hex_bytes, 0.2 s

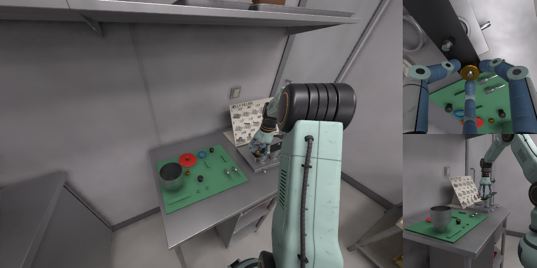R 319 530 544, 0 100 0, -61 0 -79, 33, tips 0 -25 146, 21 13 146, -22 13 146. Base. Camera 665, 0 60 80, 100 0 0

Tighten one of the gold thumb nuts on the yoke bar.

80080F7FE803800CF5BFE8008008008008008007FD80280D800800800
